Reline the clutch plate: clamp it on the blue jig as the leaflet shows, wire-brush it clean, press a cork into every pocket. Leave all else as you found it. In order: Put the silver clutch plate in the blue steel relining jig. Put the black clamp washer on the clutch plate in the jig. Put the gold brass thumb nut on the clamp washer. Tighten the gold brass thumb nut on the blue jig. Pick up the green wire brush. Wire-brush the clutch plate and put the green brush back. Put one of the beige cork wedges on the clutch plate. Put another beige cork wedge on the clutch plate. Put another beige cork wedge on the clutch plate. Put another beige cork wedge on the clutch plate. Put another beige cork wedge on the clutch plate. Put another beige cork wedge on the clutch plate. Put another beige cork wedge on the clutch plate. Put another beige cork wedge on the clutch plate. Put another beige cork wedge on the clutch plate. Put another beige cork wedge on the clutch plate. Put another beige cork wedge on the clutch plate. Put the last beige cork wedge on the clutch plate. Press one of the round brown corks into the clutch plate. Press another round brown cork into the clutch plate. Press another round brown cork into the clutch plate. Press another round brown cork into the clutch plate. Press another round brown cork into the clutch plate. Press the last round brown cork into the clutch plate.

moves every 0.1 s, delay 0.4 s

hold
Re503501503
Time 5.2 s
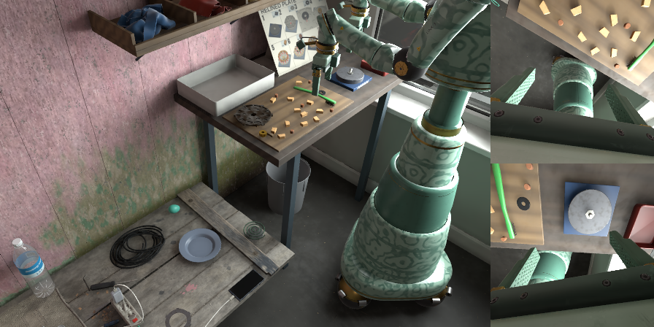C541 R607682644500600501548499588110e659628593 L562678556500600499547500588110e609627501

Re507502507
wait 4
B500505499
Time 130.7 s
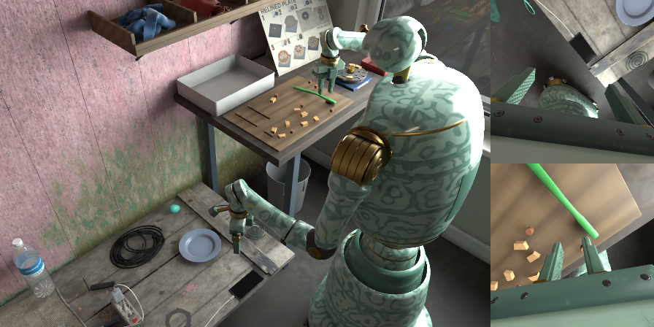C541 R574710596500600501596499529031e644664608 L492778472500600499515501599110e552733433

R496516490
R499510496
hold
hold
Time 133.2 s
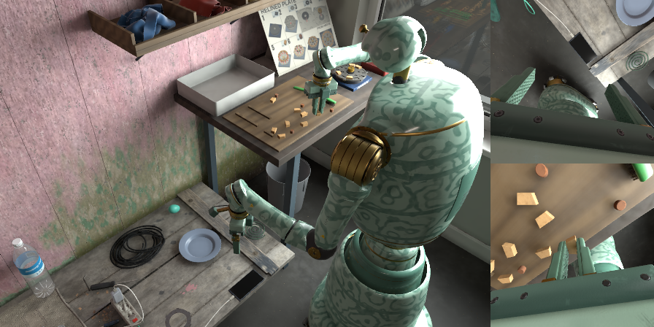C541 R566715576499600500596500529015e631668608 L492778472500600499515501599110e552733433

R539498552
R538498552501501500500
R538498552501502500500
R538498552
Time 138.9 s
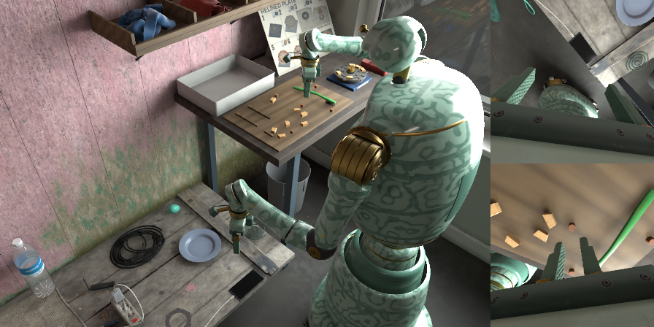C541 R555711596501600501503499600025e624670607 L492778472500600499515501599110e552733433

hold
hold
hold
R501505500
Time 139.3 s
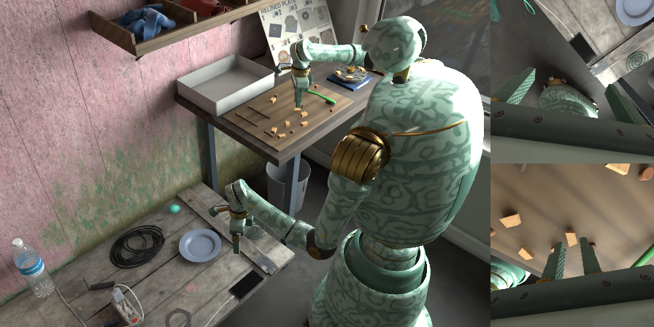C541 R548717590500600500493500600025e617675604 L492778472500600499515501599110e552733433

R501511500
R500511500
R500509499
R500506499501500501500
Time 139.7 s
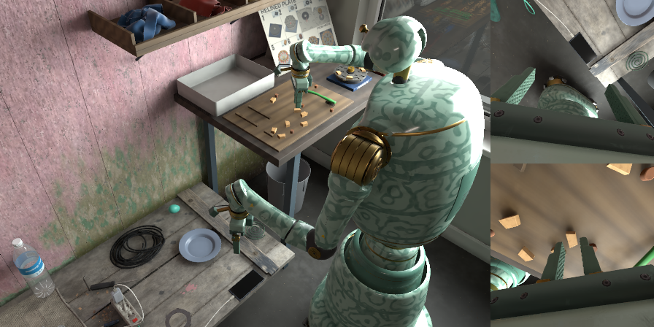C541 R548718590500600500493500600025e617675604 L492778472500600499515501599110e552733433

R501504500
hold
R500500500500500500483
hold
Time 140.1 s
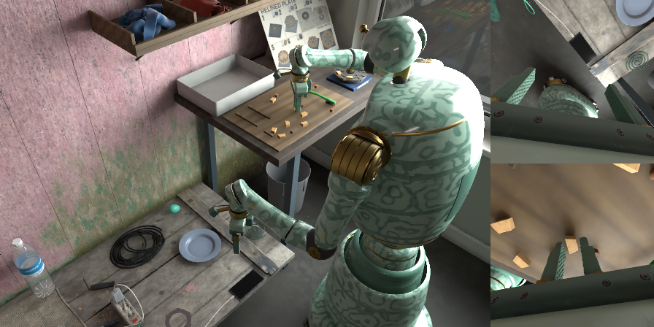C541 R548722590500600500493500600025e618678603 L492778472500600499515501599110e552733433

hold
hold
R500498499
R501490499
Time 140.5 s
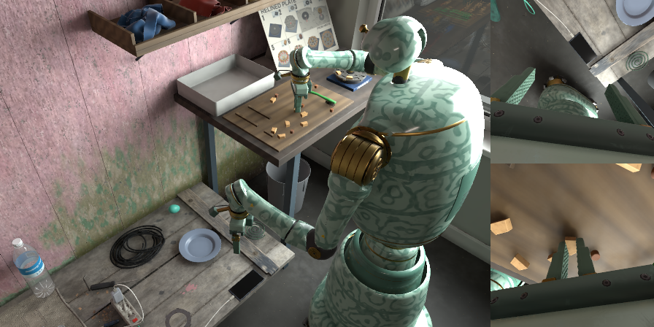C541 R548723590500600500493500600014e618679603 L492778472500600499515501599110e552733433

R502480501500501500500
R508473508500505500500
R517470516500509500500
R528479527499513500500e528486508
R536490537499516499500e538492506
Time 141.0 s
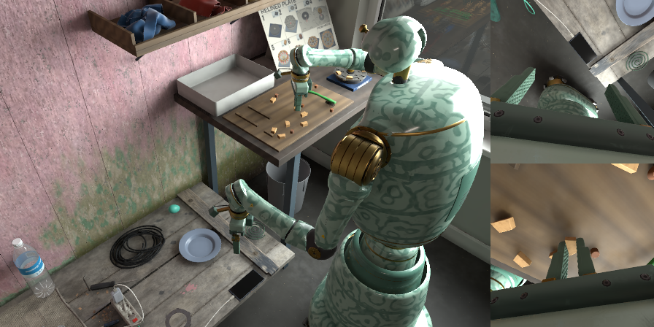C541 R548720590500600500493500600015e618678604 L492778472500600499515501599110e552733433

R540495541500518499500e542493504
R541496541500519500500
R541497540500520500500
R541497541500521499500
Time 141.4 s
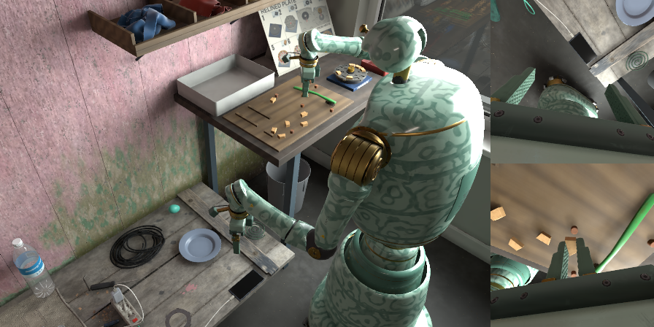C541 R557710599499600500510500600015e626670607 L492778472500600499515501599110e552733433

R541497541500520499500
R541497541501519500500
R539497539501517500500
R537498537501515500500
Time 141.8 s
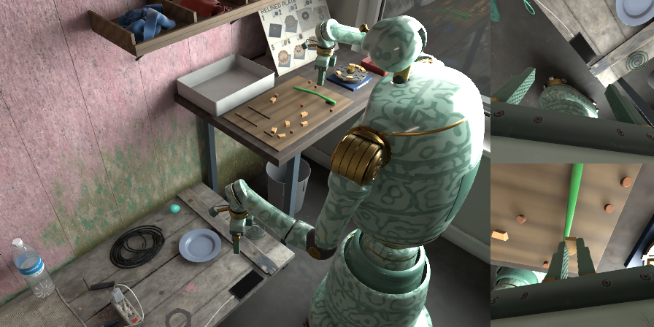C541 R575709618499600500539501592015e644667608 L492778472500600499515501599110e552733433

R531504531501512499500
R524509524500509499500
R514513514500505500500
R507515506501502500500
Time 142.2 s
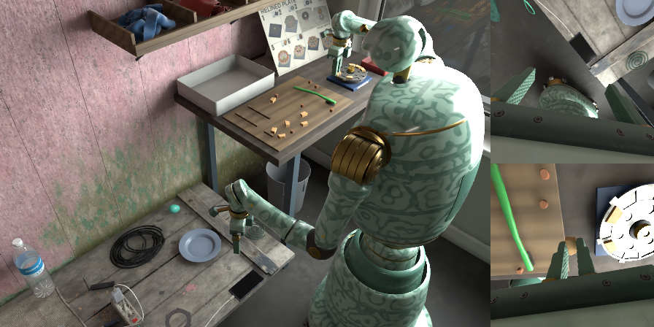C541 R593707636499600500563501578015e657663606 L493778472500600499515501599110e552733433

R502509502
R500502500
hold
hold
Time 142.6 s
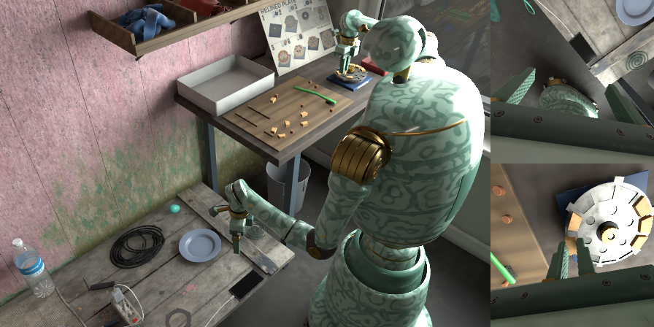C541 R602712645500600500572500570015e662663605 L493778472500600499515501599110e552733433

R501502499
R501504499
R500504499
R500504499
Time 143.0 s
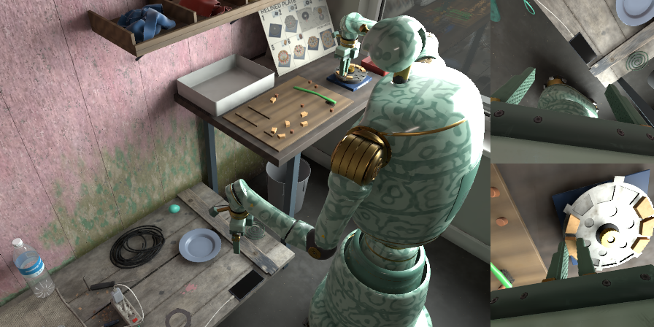C541 R602714645500600500572500570015e662663605 L492778472500600499515501599110e552733433

R499503500
R499501501
R500502501
R501503500
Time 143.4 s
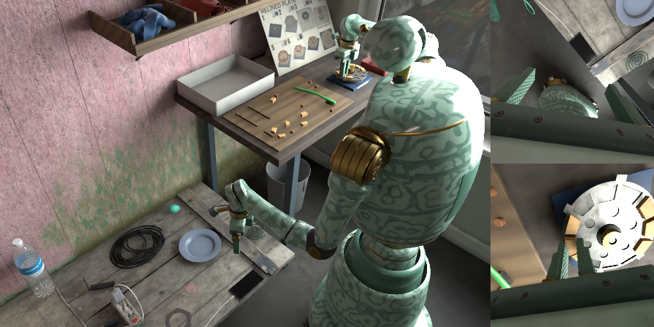C541 R602716645500600500572500570015e662664604 L492778472500600499515501599110e552733433

R501503499
hold
R501501499
R500500499
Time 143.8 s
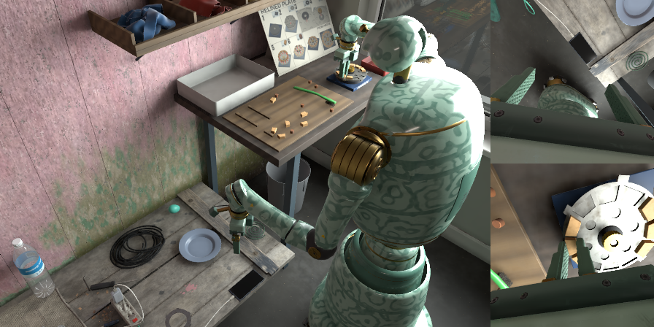C541 R602717645500600500572500570015e662664605 L493778472500600499515501599110e552733433

hold
hold
R501500500500500500515
R501500500500500500510
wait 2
R499493498
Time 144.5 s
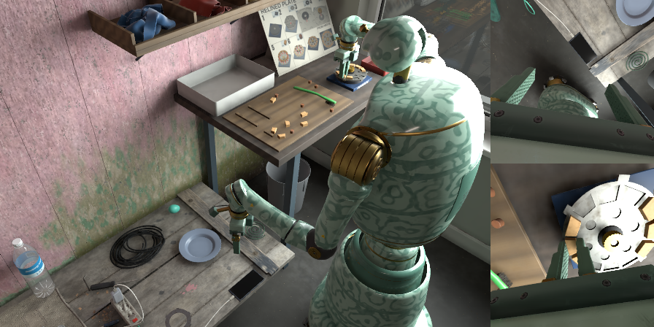C541 R602717645500600500572500570015e662664604 L492778472500600499515501599110e552733433

R498483497500498500500
R491478489500493500506
R480479475500485500500
R471487462500477500500
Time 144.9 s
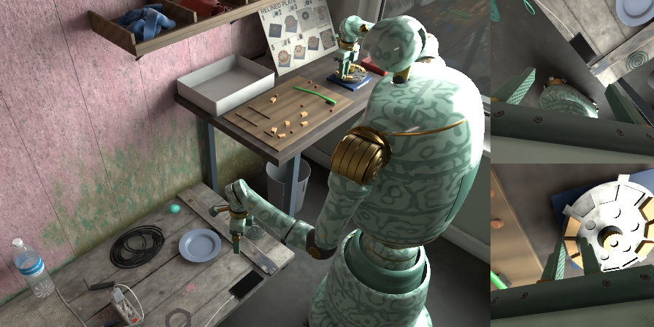C541 R602717645500600500572500570025e662664604 L492778472500600499515501599110e552733433

R465496454499471500500
R461501450499466500500
R460503449499463500500
R460503448500462500500
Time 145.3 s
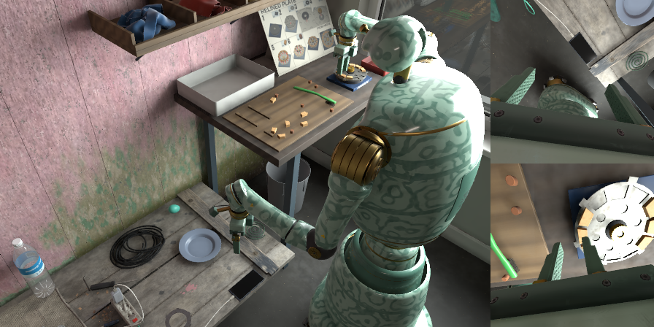C541 R598709639500600500563500578031e661663605 L493778472500600499515501599110e552733433

R460502448500462500500
R461502449499463500500
R462502451499466501500
R466504456499472501500
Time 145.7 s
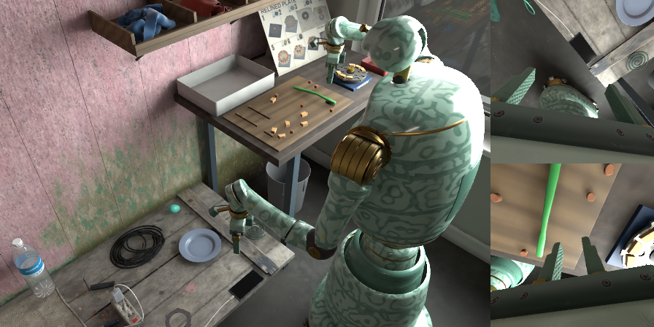C541 R581708618500600500517500599031e651666607 L492778472500600499515501599110e552733433

R471509462500479500500e463515493
R480513473500486500500
R489517485499492501500
R496514494499497501500
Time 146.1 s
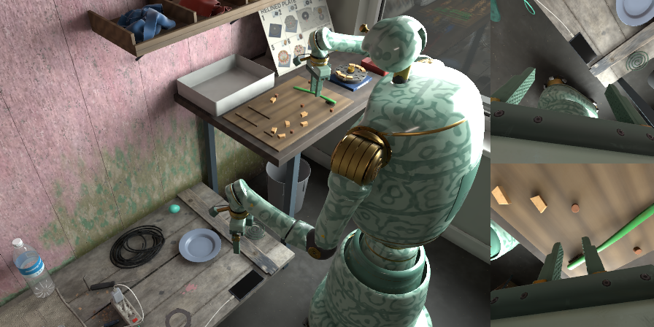C541 R563710595500600500461500592031e633670608 L492778472500600499515501599110e552733433

R499506498
R500501500
hold
hold
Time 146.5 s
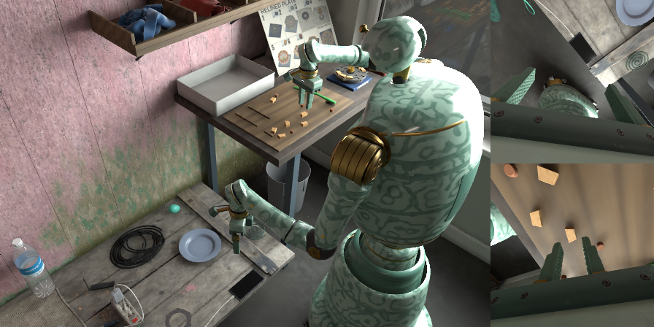C541 R554715583500600500440500580031e621677604 L492778472500600499515501599110e552733433

R501506499501499500500
R501511499
R501511500
R500509500
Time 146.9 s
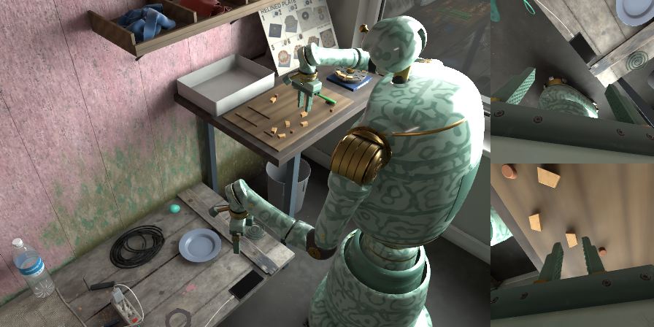C541 R553717583500600500440500580031e621678604 L492778472500600499515501599110e552733433

R500507500
R500504499
hold
R501500500500500500478
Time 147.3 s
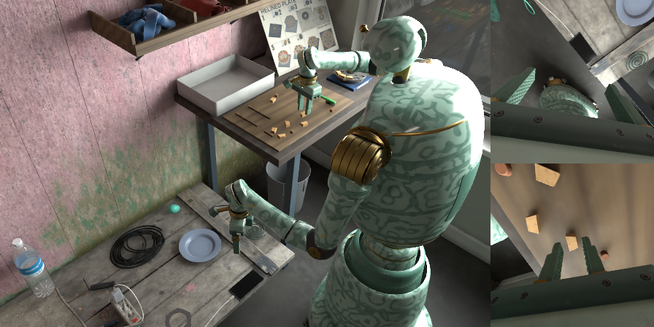C541 R554721583500600500439500580031e621681603 L492778472500600499515501599110e552733433

hold
R500500500
hold
R500498500
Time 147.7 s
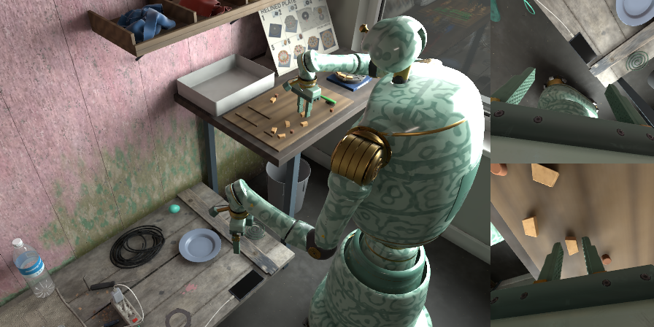C541 R554723583500600500439500580031e621682603 L492778472500600499515501599110e552733433

R501489500
R503479502
R511472509500502500500
R521470518500505500500
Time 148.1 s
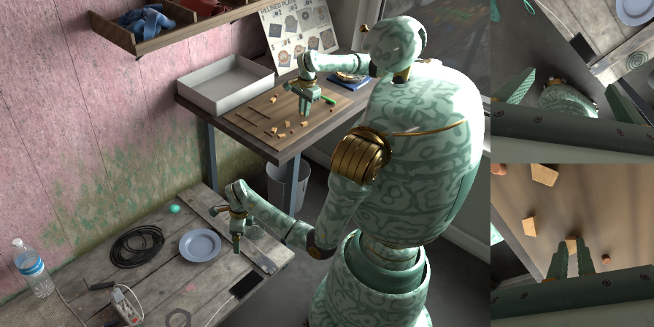C541 R554723583500600500439500580015e622682603 L492778472500600499515501599110e552733433

R533479530499506500500e536486507
R542491539499507499500e547493504
R545497542500509499500e551493501
R546497542500509500500
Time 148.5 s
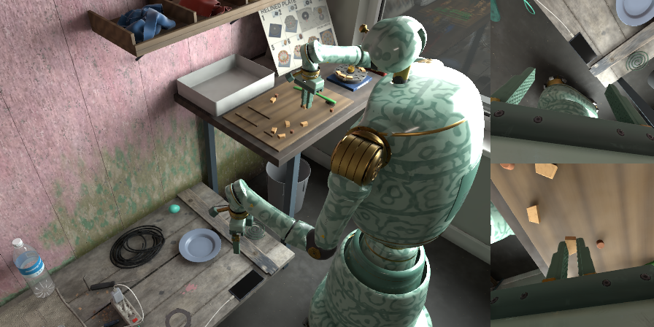C541 R557714586499600501441499581015e623676605 L492778472500600499515501599110e552733433

R546497542500509500500
R546497542501510499500
R545497543501510499500
R545497542500509500500
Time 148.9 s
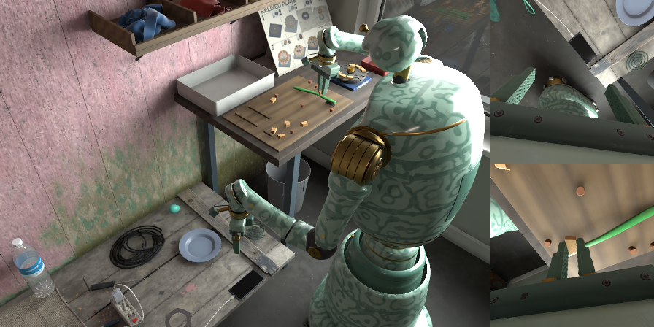C541 R575709603499600500451500587015e643671607 L492778472500600499515501599110e552733433

R544497541500508500500
R542498539501507500500
R536503533501506500500
R528508526501504500500
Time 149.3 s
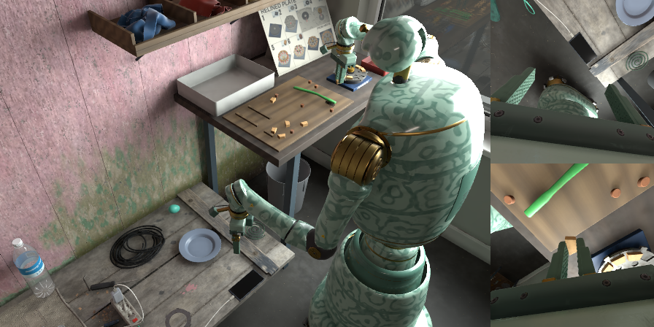C541 R595708622500600500465500594015e662665604 L492778472500600499515501599110e552733433

R517513516501502499500
R509515507
R503510502500501500500
hold
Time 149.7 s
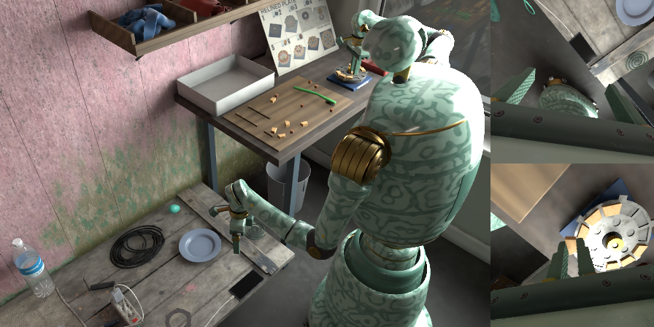C541 R612709638499600500474500597015e673659600 L493778472500600499515501599110e552733433

hold
hold
hold
hold
